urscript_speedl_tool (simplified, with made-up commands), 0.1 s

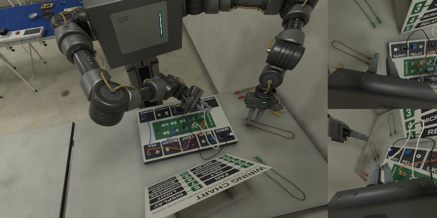R 159 650 440, 79 56 -23, -54 49 -68, 10. L 348 651 388, -3 97 -24, -99 0 12, 22. Base. Camera 831, -5 82 57, 100 6 0

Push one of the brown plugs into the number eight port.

right: speedl(in_tool([-0.197, -0.044, -0.165, 0.02, -0.38, -1.17]), a=5)
right: rq_move(255)
left: speedl(in_tool([-0.076, -0.026, 0.067, 0.25, -0.26, -1.25]), a=5)
left: rq_move(204)
set_base([0.000, 0.000, 0.00])
